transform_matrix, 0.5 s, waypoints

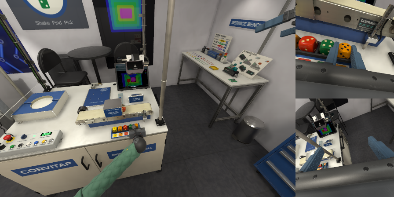R 506 -539 1544, 87 5 -49, -2 -99 -14, 110. L 713 -42 901, 96 0 -29, 0 -100 0, 29. Base. Camera 142 -23 1603, 77 -15 -61, -19 -98 0
right matrix: 0.495 -0.022 0.869 0.506 -0.131 -0.990 0.050 -0.539 0.859 -0.139 -0.493 1.544; gripper: 0.110
left matrix: 0.291 0.001 0.957 0.713 0.001 -1.000 0.001 -0.042 0.957 0.000 -0.291 0.901; gripper: 0.029
base: 0.000 0.000 0.000

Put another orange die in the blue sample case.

right matrix: 0.494 -0.022 0.869 0.507 -0.131 -0.990 0.050 -0.540 0.859 -0.138 -0.492 1.544
left matrix: 0.292 0.000 0.956 0.715 0.001 -1.000 0.000 -0.043 0.956 0.001 -0.292 0.898; gripper: 0.043
